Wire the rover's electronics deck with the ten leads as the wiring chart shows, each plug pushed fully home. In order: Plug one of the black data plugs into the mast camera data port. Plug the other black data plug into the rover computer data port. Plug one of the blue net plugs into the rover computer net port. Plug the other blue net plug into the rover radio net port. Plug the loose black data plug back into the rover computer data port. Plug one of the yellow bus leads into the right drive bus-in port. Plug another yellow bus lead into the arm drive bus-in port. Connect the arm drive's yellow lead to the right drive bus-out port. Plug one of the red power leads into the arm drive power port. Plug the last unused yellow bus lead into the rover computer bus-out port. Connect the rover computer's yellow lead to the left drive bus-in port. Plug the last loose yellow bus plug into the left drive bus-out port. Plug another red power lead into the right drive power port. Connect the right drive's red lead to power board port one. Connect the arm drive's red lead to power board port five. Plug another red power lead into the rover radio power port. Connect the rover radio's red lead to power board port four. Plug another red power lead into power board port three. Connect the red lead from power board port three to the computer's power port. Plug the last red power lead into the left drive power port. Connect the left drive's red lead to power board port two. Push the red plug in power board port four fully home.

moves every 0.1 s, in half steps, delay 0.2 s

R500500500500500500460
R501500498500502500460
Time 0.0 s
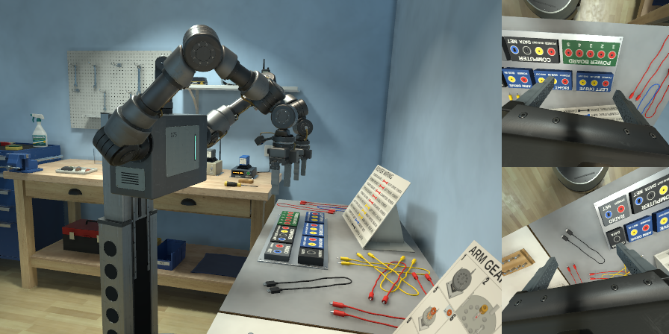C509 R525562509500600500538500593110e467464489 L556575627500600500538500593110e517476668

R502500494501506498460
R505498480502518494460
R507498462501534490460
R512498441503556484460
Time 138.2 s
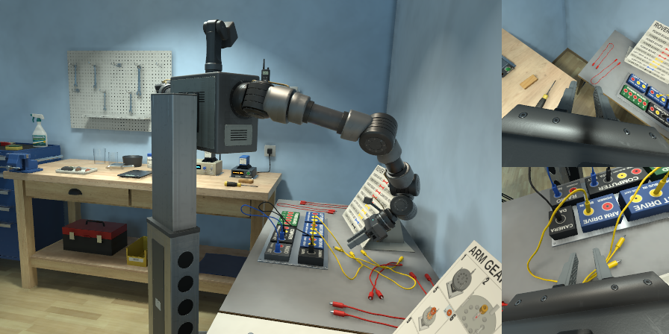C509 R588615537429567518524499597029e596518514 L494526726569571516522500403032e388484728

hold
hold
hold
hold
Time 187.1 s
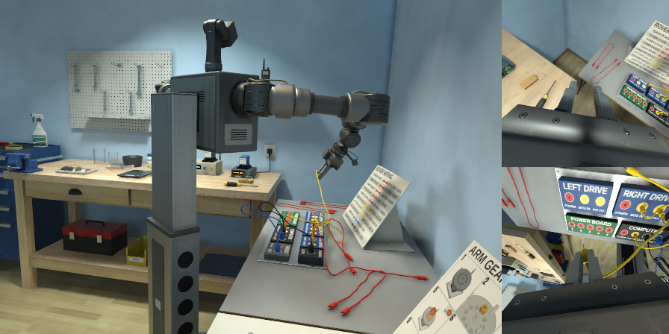C509 R574575626448582523498525403011e602500546 L494526726569571516523500403032e388484728

R489642519480514514500
R495640502492506504500
R501614496498502499500
R509580493
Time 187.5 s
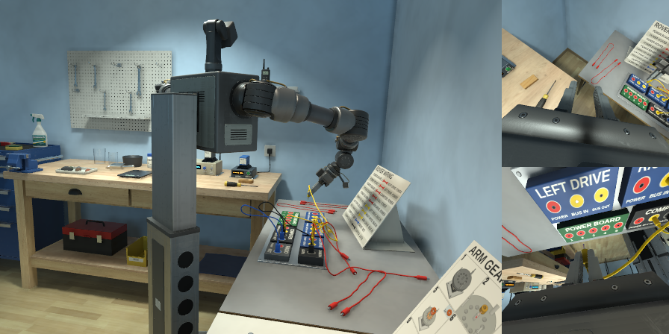C509 R569599636437576513480500402011e595515572 L494526726569571516523500403032e388484728

R524542491
R538518488
R542502489
R530498492
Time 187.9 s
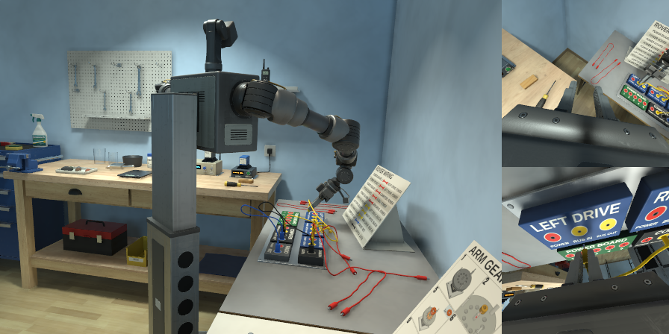C509 R572613634437577513480500402011e589524578 L494526726569571516523500403032e388484728

R517500495
hold
hold
hold
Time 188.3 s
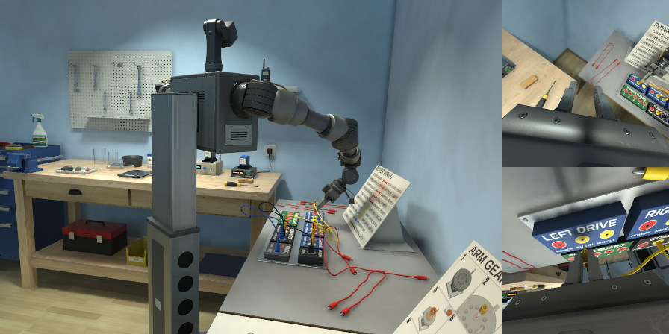C509 R576613633437577513480500402011e589523580 L495526726569571516523500403032e388484728

R501500498500502500500
R503502499
R503506499
R500510500
R500512500
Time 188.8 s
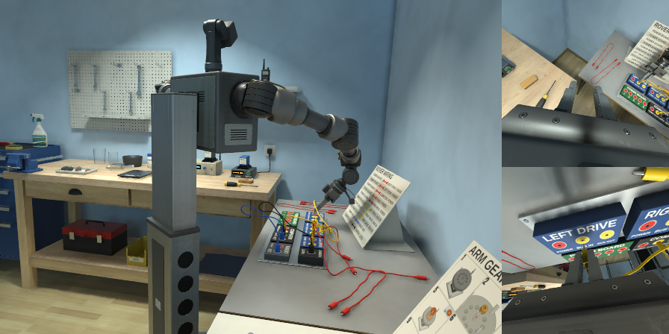C509 R577613633437577513479500402011e589523579 L494526726569571516522500403032e388484728

R497514501
R498514499
R498516499
R498522499
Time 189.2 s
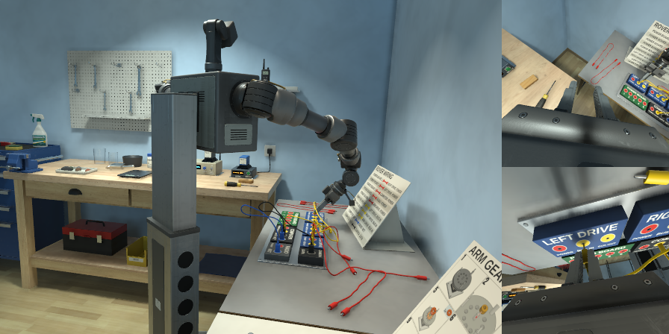C509 R577615633437577513479500402011e588524581 L494526726569571516523500403032e388484728

R502502501500500500500
R500502500498500499500
hold
hold
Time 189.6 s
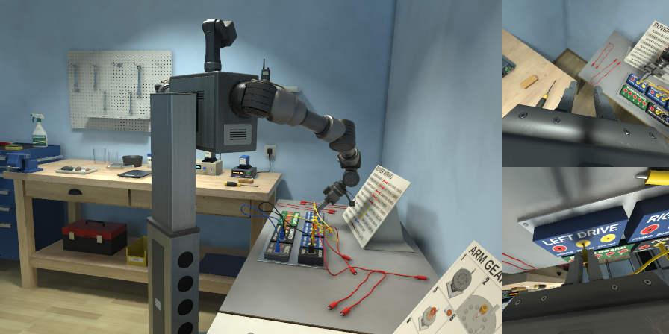C509 R577615633437576514479501402011e588525581 L494525725569571516523500403032e388484728

hold
hold
R496498501500500500500
R494500500
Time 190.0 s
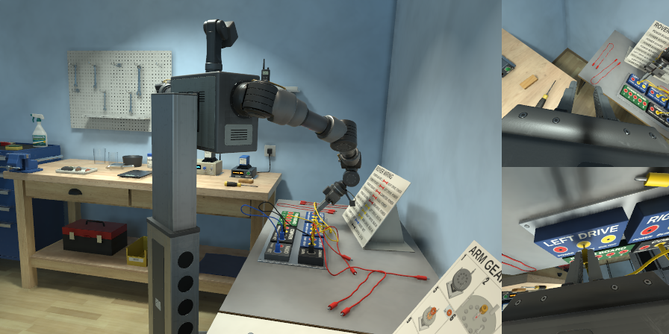C509 R577615633437577514479500402011e588525581 L495526726569571516522500403032e388484728

R494502500
R494504500499500502500
R494506500
hold
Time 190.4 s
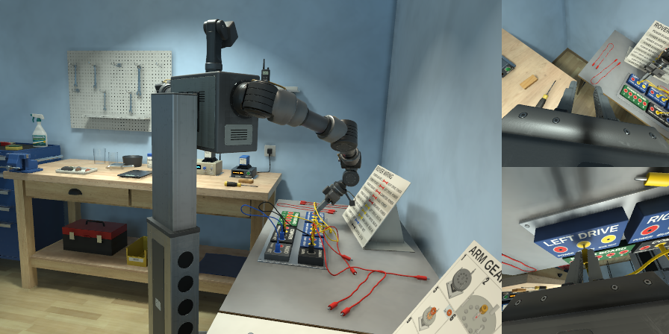C509 R577615633438577514479500402011e588524580 L495526726569571516522500403032e388484728

hold
hold
R494504500
R496504499
R496506499
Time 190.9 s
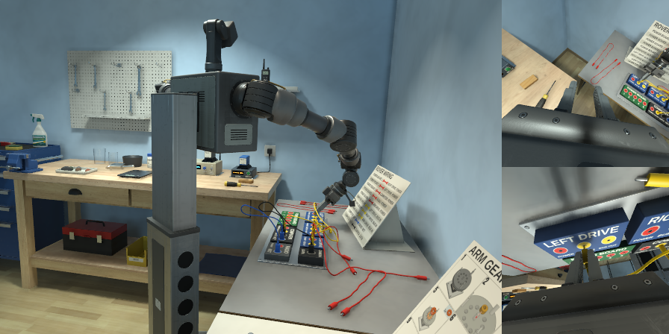C509 R577616633438577514479500402011e588525581 L495526726569571516522500403032e388484728

hold
R498506499
hold
R498506499
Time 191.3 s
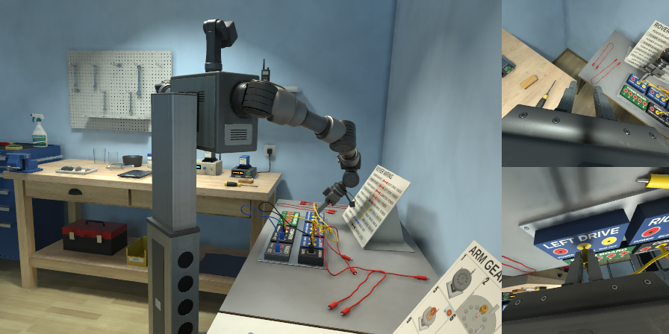C509 R577616633437577514479500402011e587525581 L494526726569571516523500403032e388484728

R498508499
hold
R498510499499500502500
hold
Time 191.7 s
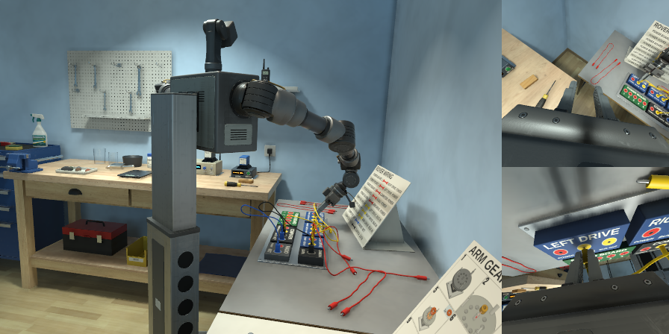C509 R577617633437576514479500402011e587526582 L494525726569571516523500403032e388484728

R498510499499498504500
R496510499
R496512499
R496512499499500502500
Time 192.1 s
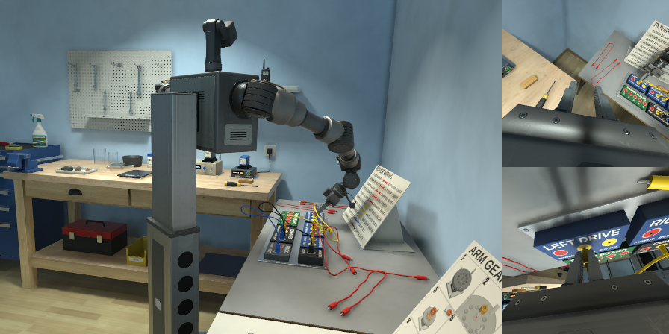C509 R577617633435575513479499402011e585526585 L494525726569571516523500403032e388484728

R497514497499500504500
hold
R497512497497498503500
hold
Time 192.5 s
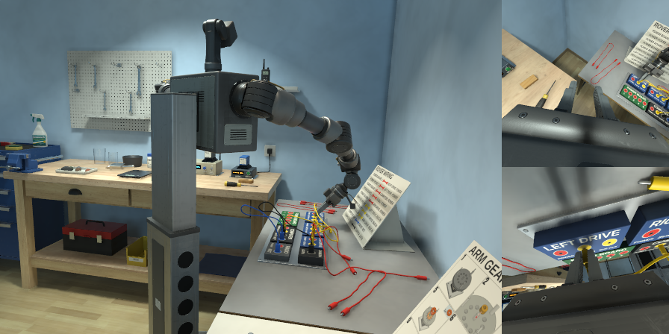C509 R577617633434574514479499402011e584527586 L494525726569571516522500403032e388484728

R502500501500500500500
hold
hold
hold
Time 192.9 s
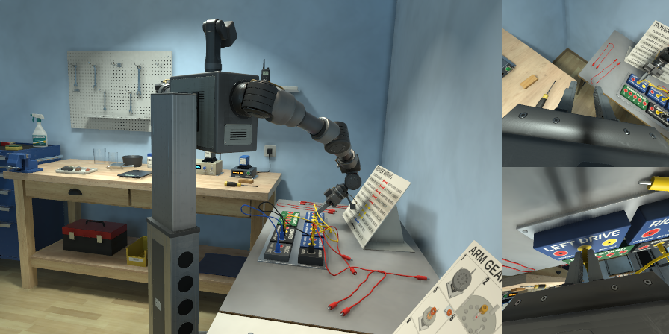C509 R578617633433573513479498402011e584527587 L494526726569571516523500403032e388484728

hold
R500500500501500498515
R500500500500500500507
hold
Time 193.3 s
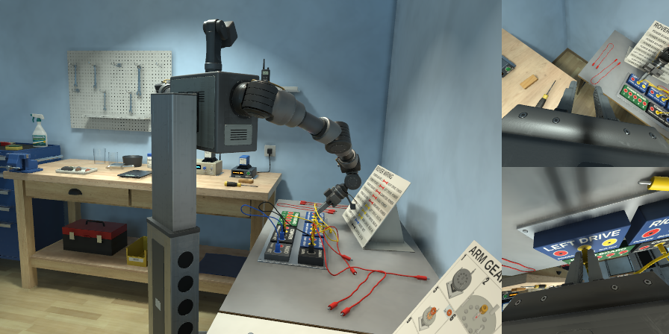C509 R578617633433574513479499402011e584527587 L494525726569571516523500403032e388484728

hold
hold
R497496501
R499494502
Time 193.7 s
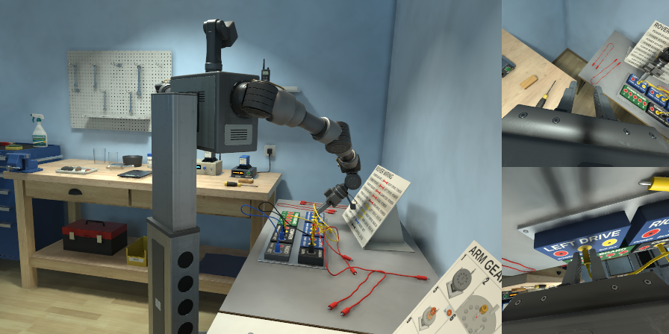C509 R578617633433574513479499402018e584527587 L495526726569571516522500403032e388484728

hold
hold
hold
R498500499501500498483
hold
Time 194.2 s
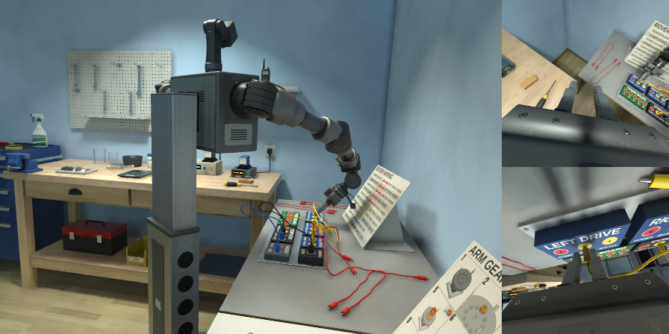C509 R578616634433573513479499402018e584526587 L494526726569571516522500403032e388484728

R501500498
hold
hold
R500504500
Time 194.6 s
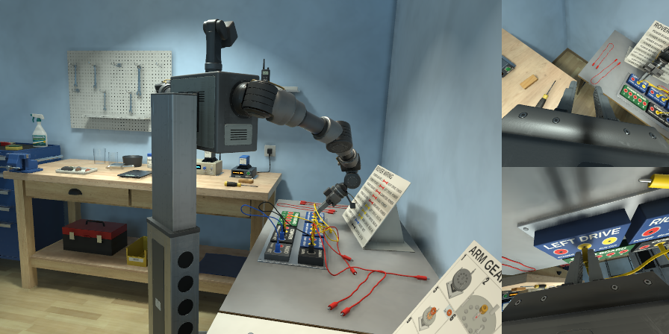C509 R577616633434574513479499402010e585526586 L494526726569571516522500403032e388484728

R500508500
R501512498
R503514499500500500500
R503518499
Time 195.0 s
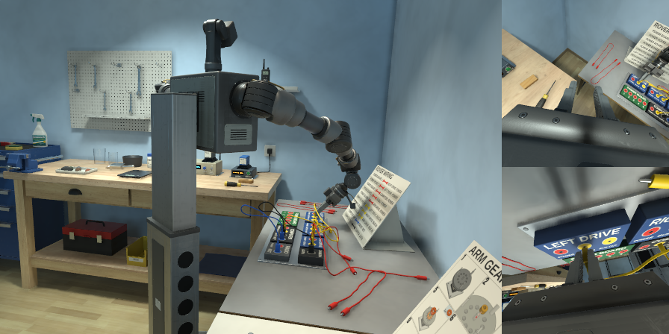C509 R577616633434574513479499402010e584526586 L494525726569571516522500403032e388484728

R503520499
R503520499
R503518499
R502502501500500500500
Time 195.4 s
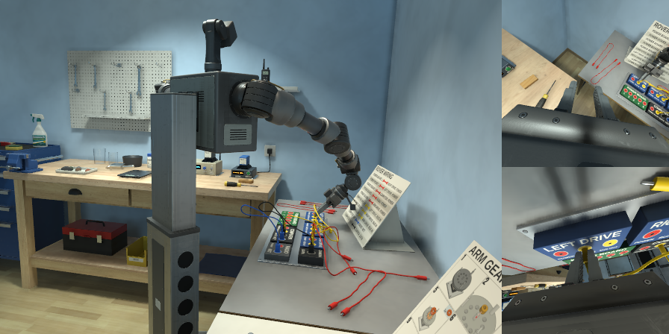C509 R577617633433573513480499402010e583528588 L494525726569571516523500403032e388484728

hold
hold
hold
hold
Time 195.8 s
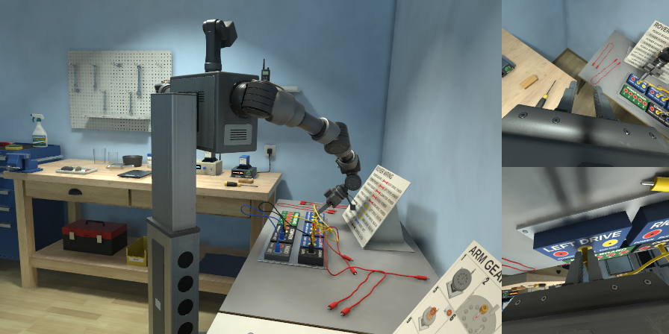C509 R577617633432573513480499402010e583528587 L494526726569571516522500403032e388484728

hold
R502502501499500497519
hold
R504502501499502497500
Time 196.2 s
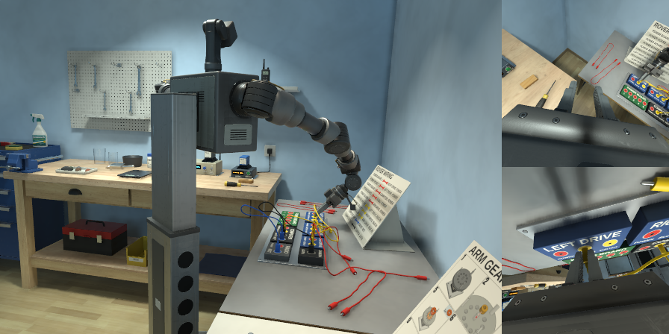C509 R577617633433573513480499402010e583528587 L494525726569571516522500403032e388484728

hold
hold
R503492497
R508482494
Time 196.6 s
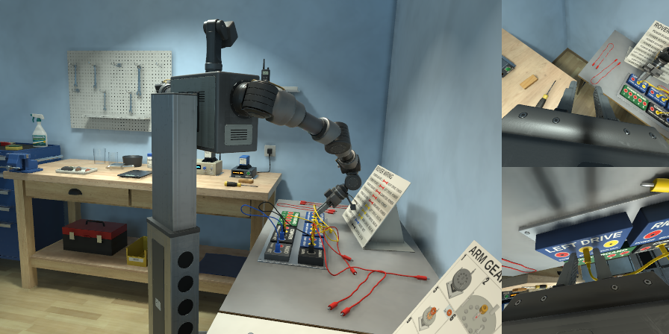C509 R578618634434574513479499402029e583528587 L495526726569571516523500403032e388484728

R522458493
R534436493
R545422492
R543424492
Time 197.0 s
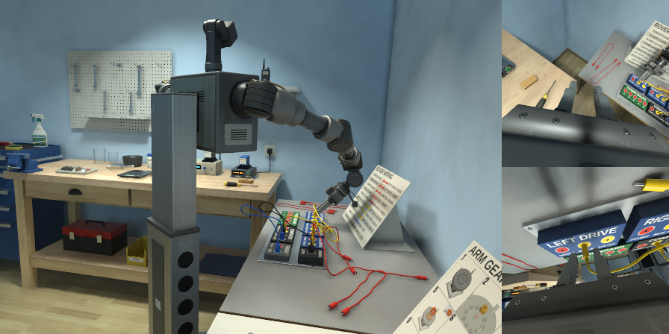C509 R581613633434574513479499402029e585525586 L494526726569571516522500403032e388484728

R532434492503498499500
R514442496
R501428496510494495500
R496400494516490491500
